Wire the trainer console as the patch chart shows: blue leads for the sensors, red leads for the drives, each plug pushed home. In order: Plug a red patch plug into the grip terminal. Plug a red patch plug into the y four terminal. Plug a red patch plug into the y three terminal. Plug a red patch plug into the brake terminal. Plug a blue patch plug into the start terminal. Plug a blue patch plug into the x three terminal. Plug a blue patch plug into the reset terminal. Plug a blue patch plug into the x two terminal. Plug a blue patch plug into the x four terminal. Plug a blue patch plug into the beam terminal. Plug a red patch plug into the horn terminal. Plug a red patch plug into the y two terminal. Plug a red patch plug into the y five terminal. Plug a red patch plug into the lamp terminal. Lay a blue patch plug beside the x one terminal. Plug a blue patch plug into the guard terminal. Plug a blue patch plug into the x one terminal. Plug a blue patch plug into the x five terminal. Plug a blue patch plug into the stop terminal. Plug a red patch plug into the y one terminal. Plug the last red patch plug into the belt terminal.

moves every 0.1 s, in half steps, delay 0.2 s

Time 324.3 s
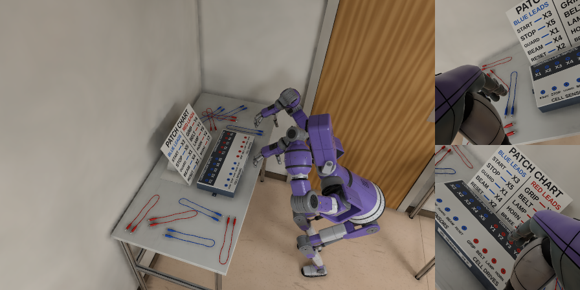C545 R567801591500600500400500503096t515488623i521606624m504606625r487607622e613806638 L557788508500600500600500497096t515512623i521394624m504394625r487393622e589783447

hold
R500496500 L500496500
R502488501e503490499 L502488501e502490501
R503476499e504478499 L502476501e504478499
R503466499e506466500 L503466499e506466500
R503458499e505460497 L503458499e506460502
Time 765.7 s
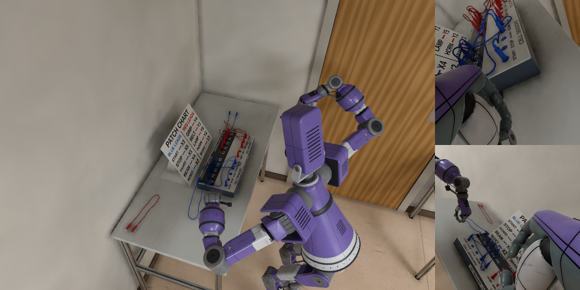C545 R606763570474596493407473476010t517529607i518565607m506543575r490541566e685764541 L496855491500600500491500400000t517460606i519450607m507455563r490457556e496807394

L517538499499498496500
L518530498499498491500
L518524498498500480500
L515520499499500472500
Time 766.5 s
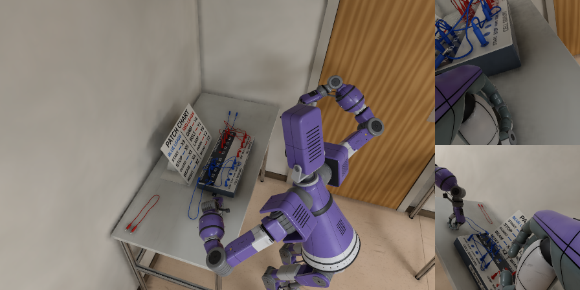C545 R606763569474596493407473476010t517529607i518565607m506543575r490541566e685764541 L502868491523597498492500400000t517460606i519450607m507455563r490457556e498813395

L506504500498500463500e499510521
hold
hold
L500502500
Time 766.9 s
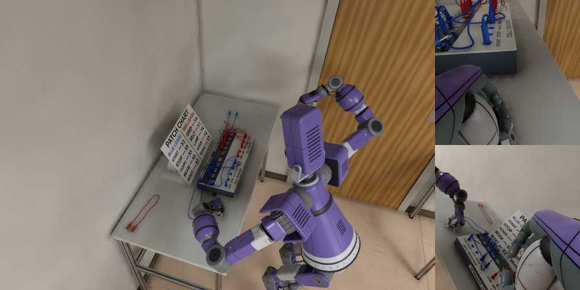C545 R606763570474596493407473476010t517529607i518565607m506543575r490541566e685764541 L505869491550587496492500400000t517460606i519450607m507455563r490457556e498816400

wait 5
L502500501
hold
hold
hold
L500490500t502489494
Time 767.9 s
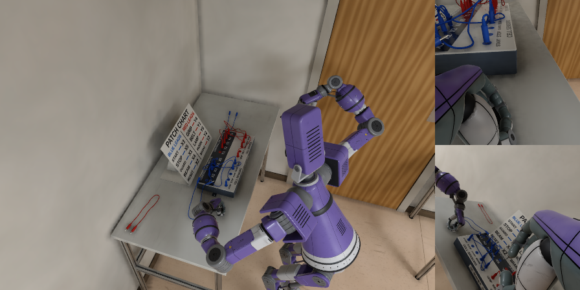C545 R606763570474596493407473476010t517529607i518565607m506543575r490541566e685764541 L505869491550587496492500400000t517460606i519450607m507455563r490457556e498816400

L498474499t501496497i500502497m500501503r500501503
L498450499t501505500i499491500m499501504r500503506
L500430500t500511500i498486500m499501510r500501507
L499418502501496498500i498487501r500501506
L497416503499488497500t500508501r500500504
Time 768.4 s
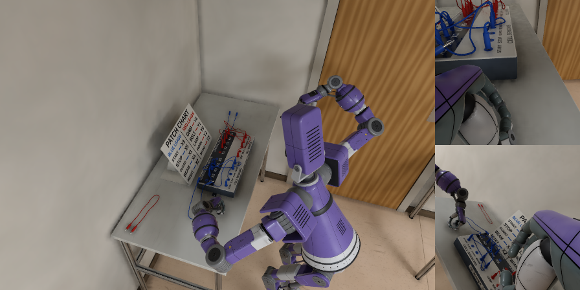C545 R606763570474596493407473476010t517529607i518565607m506543575r490541566e685764541 L505864491550587496492500400000t517460606i519448607m507456565r490459559e497814399

L489402507497476495500t500503500m500500502
L479390512496466492500t500501500m500500501
L466390520497456490500m500500501e485452489
L450402529498448489500
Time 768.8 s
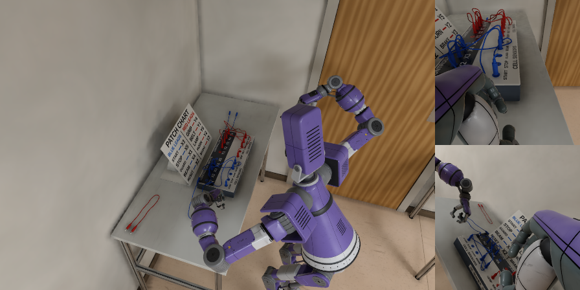C545 R606763570474596493407473476010t517529607i518565607m506543575r490541566e685764541 L504846492551586500500499400011t517471606i517435608m506456573r490459565e495808396

L431424542498442487500
L414446553499440485500
L408472560501440485500
L407490563502438488500
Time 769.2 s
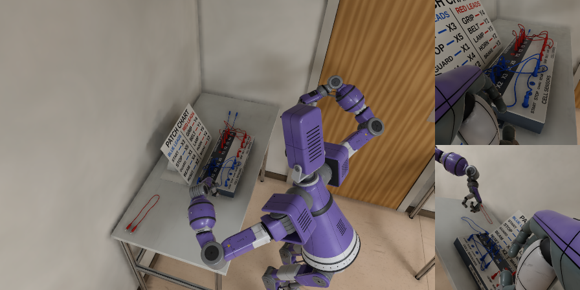C545 R606763569474596493407473476010t517529607i518565607m506543575r490541566e685764541 L494826498554582517535496406011t517471606i517435608m506456574r490459566e492799396

L409512562502438488500
L414532560503442491500
L426562551504448493500e500524538
L438584545504454493500
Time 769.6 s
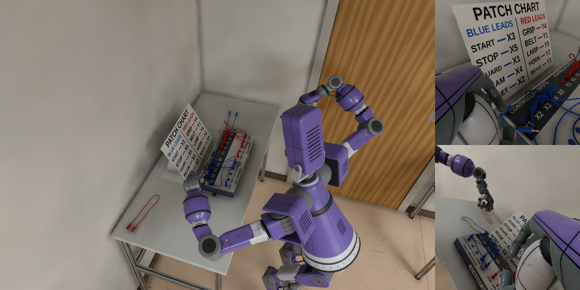C545 R606763569474596493407473476010t517529607i518565607m506543575r490541566e685764541 L475822512550577540570491429011t517471606i517435608m506456574r490459566e490800405

L463592530504466495500
L484580516503478499500
L496562505
L500540500500496500500
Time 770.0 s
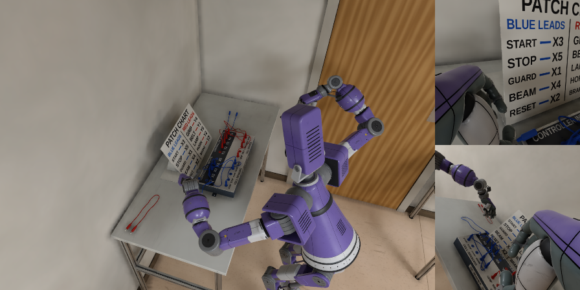C545 R606763570474596493407473476010t517529607i518565607m506543575r490541566e685764541 L462836521540573556588488453011t517471606i517435608m506456574r490459566e490806412

L501522498
hold
L500502500
hold
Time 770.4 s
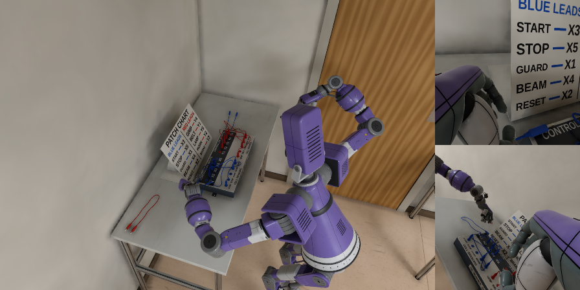C545 R606763569474596493407473476010t517529607i518565607m506543575r490541566e685764541 L462845522537572558590488458011t517471606i517435608m506456574r490459566e492810412

L501500503
L507498517499498502500
L516498533497496501500
L524502548495494503500
L527512551495492503500
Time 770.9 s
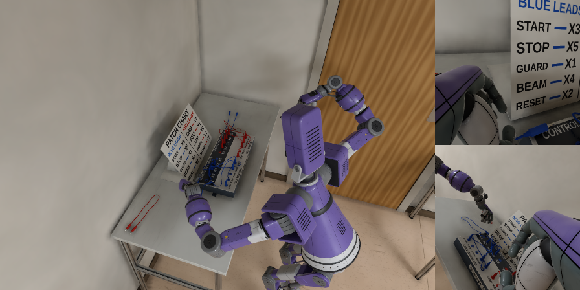C545 R606763569474596493407473476010t517529607i518565607m506543575r490541566e685764541 L462845523536573558590488458011t517471606i517435608m506456574r490459566e492811413

L524528542495492503500
L518540527e508516526
L513538513
L506528506500498500500
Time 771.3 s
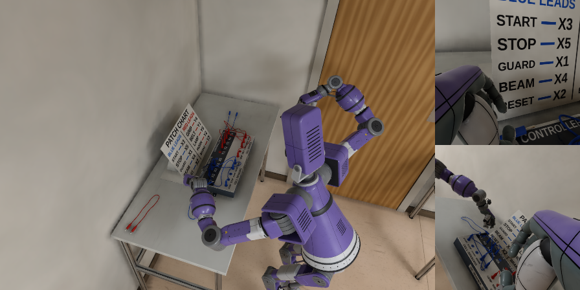C545 R606763570474596493407473476010t517529607i518565607m506543575r490541566e685764541 L467848532533575557592488463011t517471606i517435608m506456574r490459566e493814422

L503518503
L501510503
hold
hold
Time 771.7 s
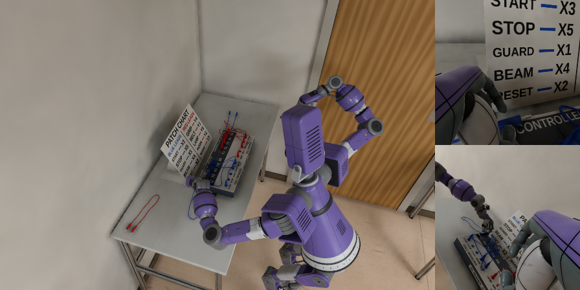C545 R606763569474596493407473476010t517529607i518565607m506543575r490541566e685764541 L469854534532575557593488464011t517471606i517435608m506456574r490459566e494816424

hold
Lt500495500i500505500
hold
Li500505500
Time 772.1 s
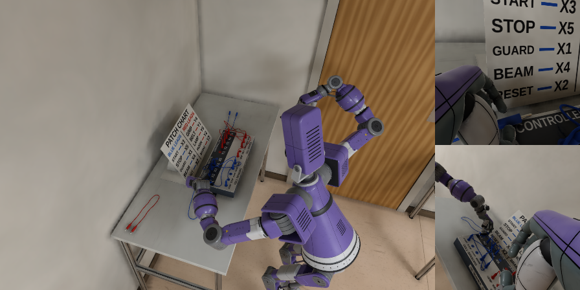C545 R606763569474596493407473476010t517529607i518565607m506543575r490541566e685764541 L469855534532576557593488464011t517471606i517435608m506456574r490459566e495816424

Li501505500
Lt500499500i501505500
Lt500499500i501505500
Lt500501499i500501499
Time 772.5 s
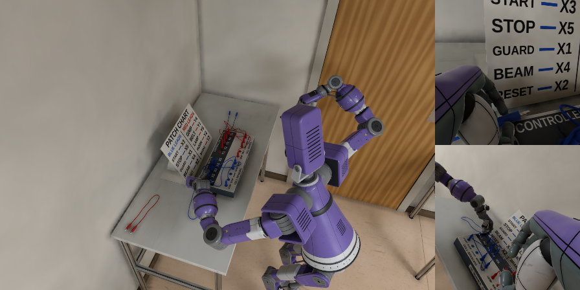C545 R606763569474596493407473476010t517529607i518565607m506543575r490541566e685764541 L469855534532576557593488464003t517466606i518440608m506456574r490459566e495816424

Lt501497498i501504497m500500498r500500499
Lt501494496i501506495m500500497r500500497
Lt501492496i501507496m500500497
Lt501492497i501507497m500500497r500500497
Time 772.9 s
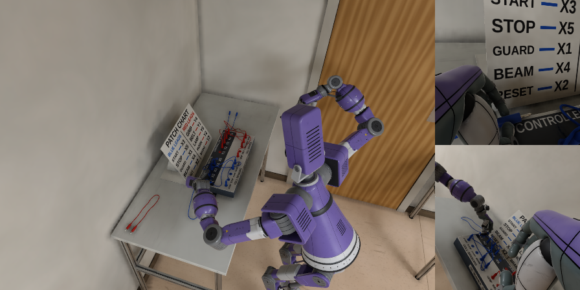C545 R606763570474596493407473476010t517529607i518565607m506543575r490541566e685764541 L469855534532576557593488464002t517467606i519443608m506456574r490459565e495816424

Lm500500497r500500497
Li501508497m500500497
Lm500500497r500500497
hold
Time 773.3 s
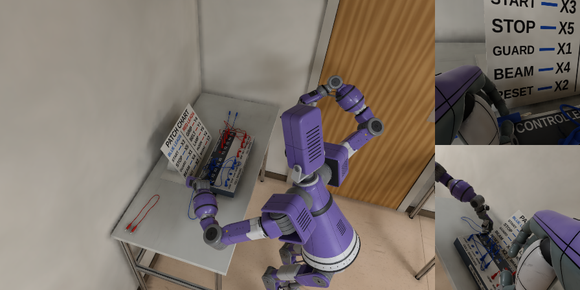C545 R606763569474596493407473476010t517529607i518565607m506543575r490541566e685764541 L469855534532576557593488464000t518465606i519444607m506456570r490459561e495816424

Lt501492496m500500497r500499497
hold
Lm500500497r500499498
hold
L500496500
L500490500m500499499r500499499
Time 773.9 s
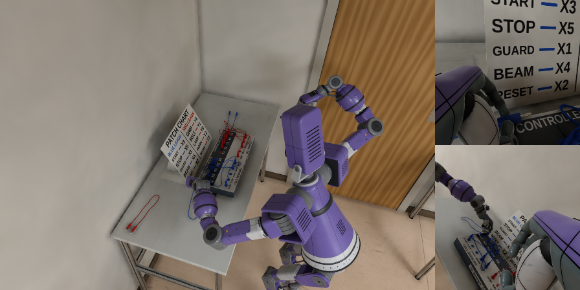C545 R606763569474596493407473476010t517529607i518565607m506543575r490541566e685764541 L469855534532576557593488464000t518465606i519444608m506456565r490458557e495816424

L499476502
L499460502
L502442501499502502500
L506428502498506506500
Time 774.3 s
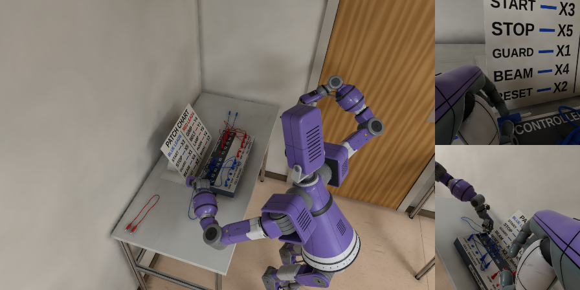C545 R606763569474596493407473476010t517529607i518565607m506543575r490541566e685764541 L469852534532575557593488464000t518465606i519444608m506455563r490457556e494815424

L517414506496516518500e480458504
L531400515494530532500e478448509
L540402518492542544500e478446514
L544420521490546549500
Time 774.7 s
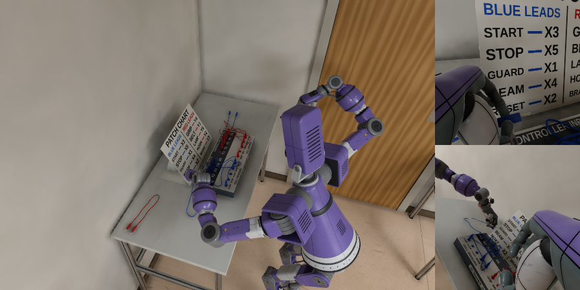C545 R606763569474596493407473476010t517529607i518565607m506543575r490541566e685764541 L470839535530578555591493460000t518465606i519444608m506455563r490457556e491810424

L544444521491548552500
L544462519493548552500
L543480517493546552500
L543490517492546554500
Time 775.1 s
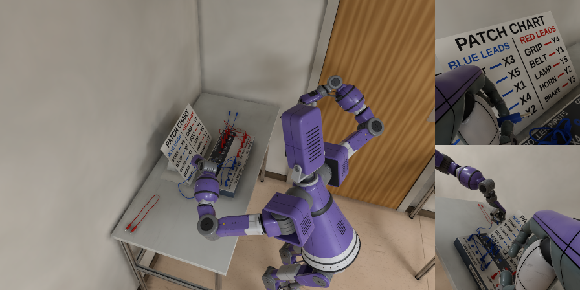C545 R606763570474596493407473476010t517529607i518565607m506543575r490541566e685764541 L478822538517589542573517434000t518465606i519444608m506455563r490457556e488800428

L542496519492546554500
L541502516494544555500e497482509
L542502514496544556500
L544502513496544556500
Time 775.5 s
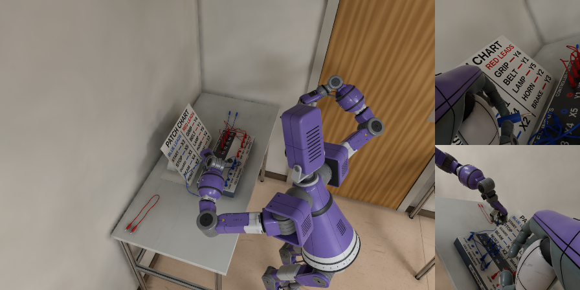C545 R606763569474596493407473476010t517529607i518565607m506543575r490541566e685764541 L486820542494593535537535414000t518465606i519444608m506455563r490457556e487797430

L545502515496544556500
L546504513496542556500
L546506513498542556500
L547508512499542559500
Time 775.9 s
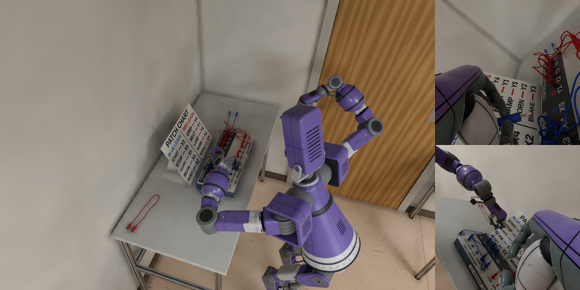C545 R606763569474596493407473476010t517529607i518565607m506543575r490541566e685764541 L493820545469587538494538408000t518465606i519444608m506455563r490457556e487794432

L547514510502542558500
L548520508502540558500
L551524507504540558500e502498511
L552524507504540558500
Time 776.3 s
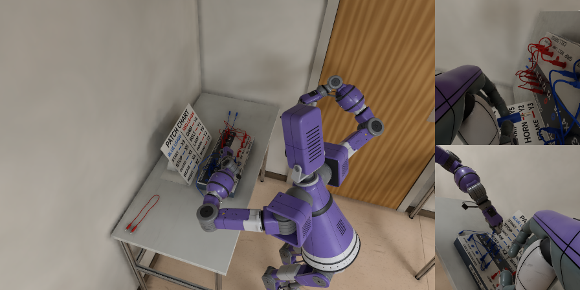C545 R606763570474596493407473476010t517529607i518565607m506543575r490541566e685764541 L502821548449570550454527415000t518465606i519444608m506455563r490457556e487793434

L547534505504534550500
L528550503502520530500
L513554500502508513500
L503544499
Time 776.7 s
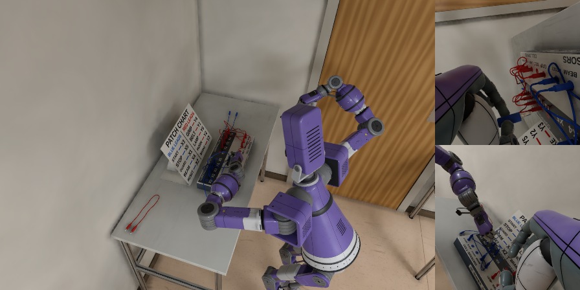C545 R606763570474596493407473476010t517529607i518565607m506543575r490541566e685764541 L512825550441546567427504432000t518465606i519444608m506455563r490457556e487794437

L499528497
hold
hold
L500500500
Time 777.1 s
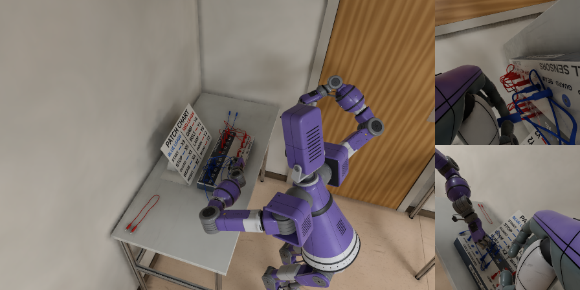C545 R606763569474596493407473476010t517529607i518565607m506543575r490541566e685764541 L514834550441542569424500435000t518465606i519444608m506455563r490457556e489801436

hold
L501506498
L502514494
L503526492i502508495
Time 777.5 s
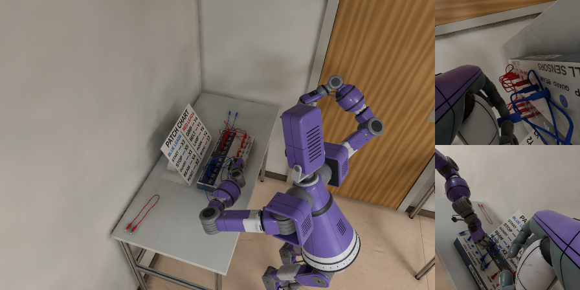C545 R606763570474596493407473476010t517529607i518565607m506543575r490541566e685764541 L513835549441542569424500435000t518465606i519444608m506455563r490457556e489801436

L504538493
L502540494
L503534497
L501522498
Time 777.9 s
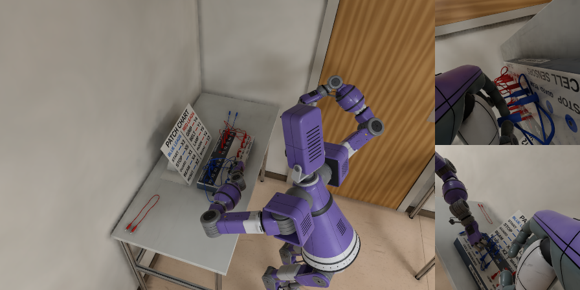C545 R606763569474596493407473476010t517529607i518565607m506543575r490541566e685764541 L514841548441542569424500435000t518465606i519444608m506455563r490457556e491805435

L500510500
hold
hold
hold
